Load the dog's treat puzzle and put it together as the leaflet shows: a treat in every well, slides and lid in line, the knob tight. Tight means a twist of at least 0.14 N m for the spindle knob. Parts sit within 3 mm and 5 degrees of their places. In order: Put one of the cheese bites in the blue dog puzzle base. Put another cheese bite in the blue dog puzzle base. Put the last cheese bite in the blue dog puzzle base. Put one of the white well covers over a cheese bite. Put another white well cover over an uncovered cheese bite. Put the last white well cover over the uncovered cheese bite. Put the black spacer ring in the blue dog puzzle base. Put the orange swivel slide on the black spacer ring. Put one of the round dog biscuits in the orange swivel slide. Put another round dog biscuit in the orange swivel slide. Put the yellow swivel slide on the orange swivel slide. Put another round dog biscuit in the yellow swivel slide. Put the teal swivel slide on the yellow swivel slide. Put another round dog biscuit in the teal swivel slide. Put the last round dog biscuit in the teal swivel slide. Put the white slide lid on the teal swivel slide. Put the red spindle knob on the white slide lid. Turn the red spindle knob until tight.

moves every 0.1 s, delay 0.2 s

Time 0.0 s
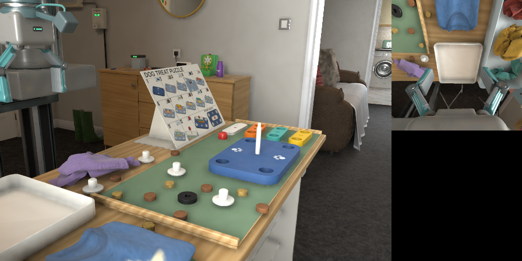C516 R433525392500600500456500410096e422472414

hold
R500501500
Re500500500
Re499499500
Re500498500
Re499498500
Re500497501
Re500498501
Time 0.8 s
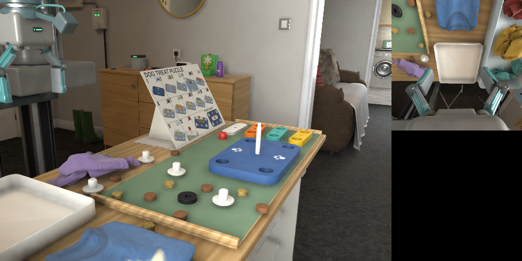C516 R433525392500600500456500410096e422472414

R500500500e500498500
R500499500
hold
hold
hold
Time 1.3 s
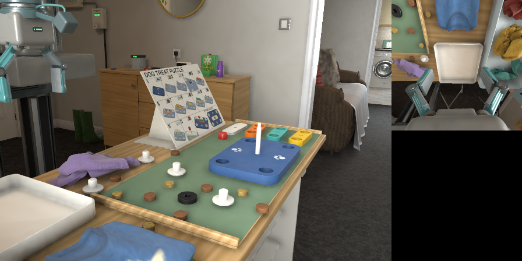C516 R433525392500600500456500410096e422471414

R505506502500496500500
R511513504500491500460
R518522506500484500460
R523528508500480500460
R525532508500477500460
R526534509500477500460
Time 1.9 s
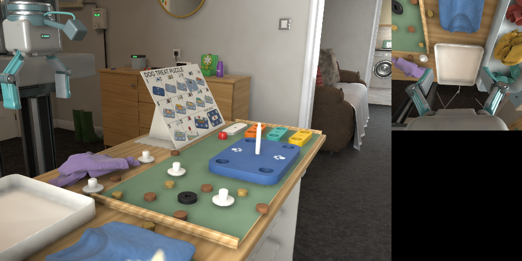C516 R438531393500600500470500405083e426476416

R527534509500476500472
R528534509500476500500
R528534509500476500500
R528534509500476500500
R527534509500476499500
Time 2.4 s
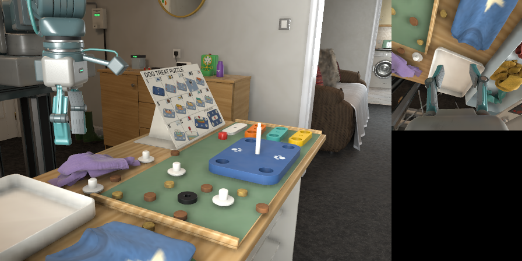C516 R448544397499600500501500400054e437489418

R527534508500476499500
R526534508500477500500
R527534508500477500500
R528535508500476500500
R528535508500476500500
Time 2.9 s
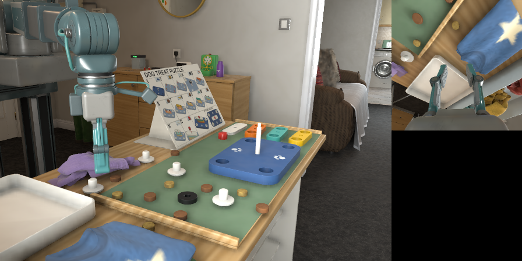C516 R460559400500600500535500406042e447502421

R528535508500476500500
R527534507500477499500
R525533507500477499500
R523531507500479499500
R518528506500482500500
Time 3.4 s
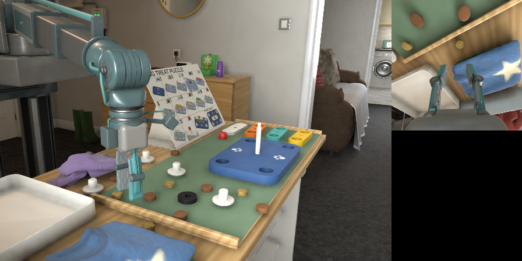C516 R471574403500600500565500424042e458515423

R514522505500486500500
R508514503
R503507502500496500500
hold
hold
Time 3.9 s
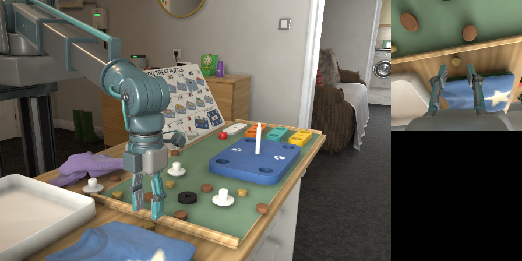C516 R478584405500600500580500441042e463522424

hold
R500507501
R499514502
R499518502
R500517501
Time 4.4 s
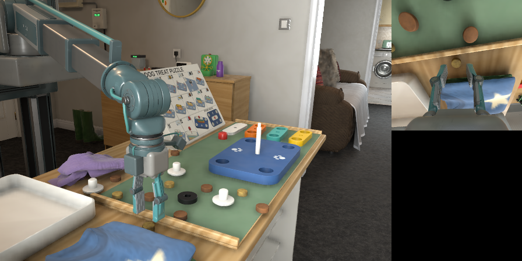C516 R478586406500600500581500441042e462524424

R500513500
R500509500
hold
R500502500
hold
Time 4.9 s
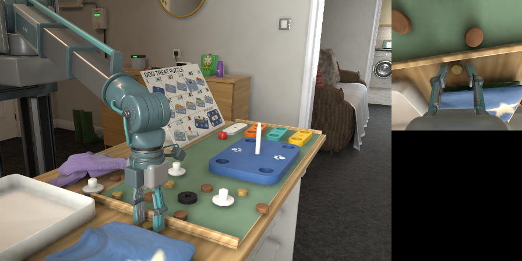C516 R478591406500600500581500441042e462529425

hold
R500500500500500500481
hold
hold
hold
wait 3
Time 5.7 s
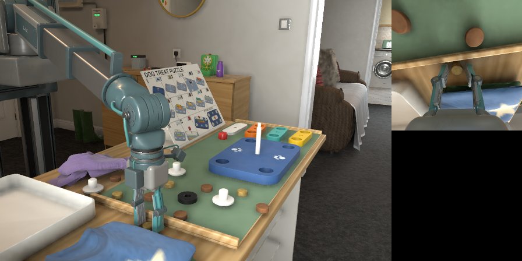C516 R478591406500600500581500441028e462529425

hold
R500494500
R501482501
R504467504
R510454510
R519451518
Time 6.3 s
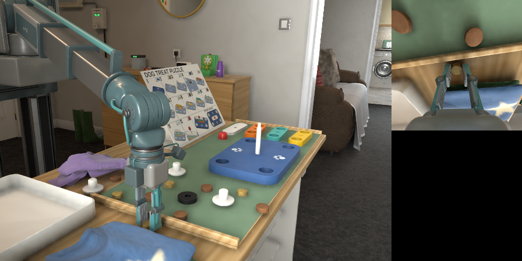C516 R478586406500600500581500441025e463524425

R529455526
R538465533
R543475538
R547485542
R549493544
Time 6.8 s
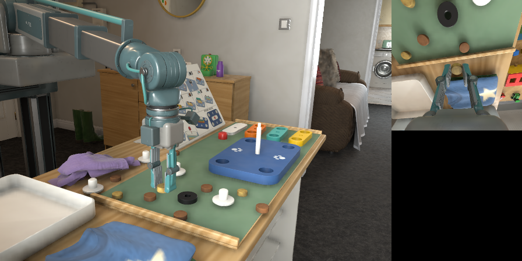C516 R489570415500600500581500441025e473509435

R551501545
R551505545
R551508544
R551509543
R551510542
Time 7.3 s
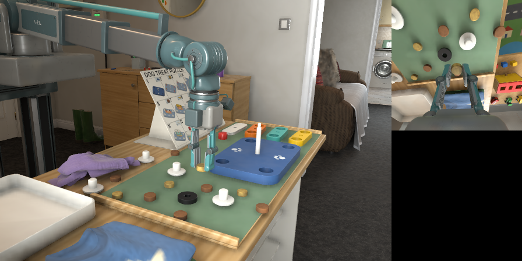C516 R510568433500600500581500441025e493509450

R550510542
R550511542
R550511543
R549511542
R546510540
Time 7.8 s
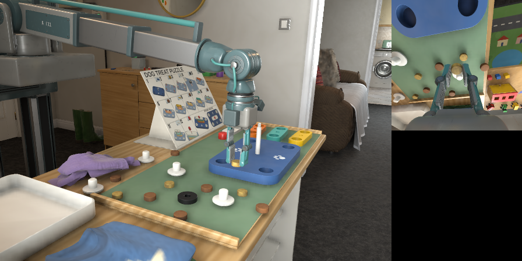C516 R532573451500600500581500441025e513513465

R540511535
R531512528
R521511519
hold
R504503504
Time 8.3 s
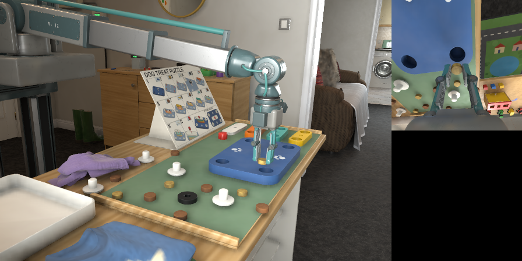C516 R549577466500600500581500441025e528517477

hold
hold
hold
R499505500
R498510500
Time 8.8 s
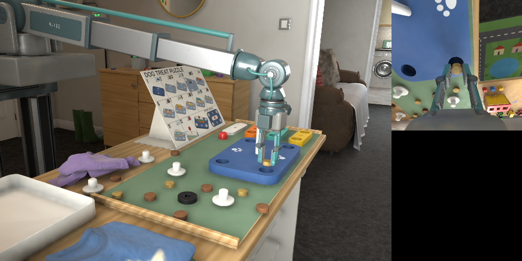C516 R551579468500600500581500441025e528518478

R498513500
R499512500
R500509500
R500506500
R500504500
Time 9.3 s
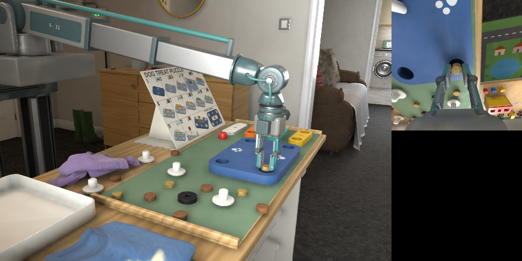C516 R550583468500600500581500441025e528522478

R500502500500500500504
hold
hold
hold
hold
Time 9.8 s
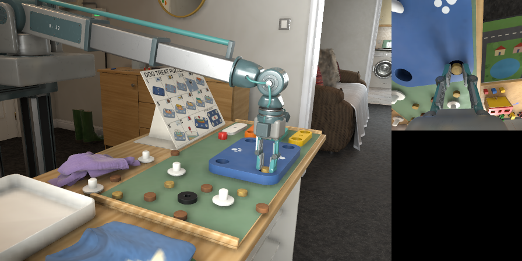C516 R550584468500600500581500441029e528523478

hold
R496492495
R490485488500500500513
R479485471
R468492457
R462499448
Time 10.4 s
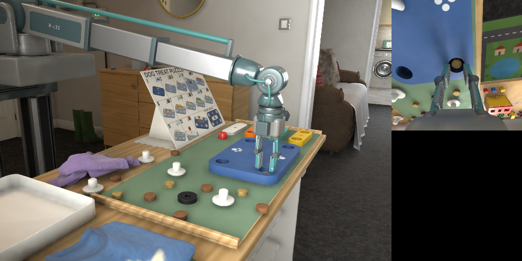C516 R548581465500600500581500441029e525520475

R462503449
R469506459
R477508471
R487507483
hold
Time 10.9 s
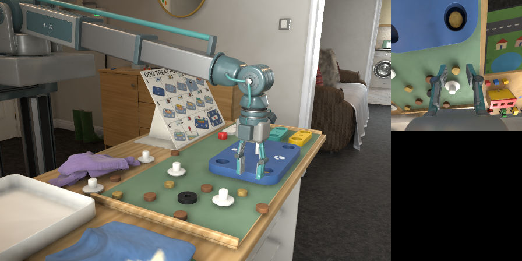C516 R533582445500600500581500441042e512521458

hold
hold
hold
R498507501
R498513501
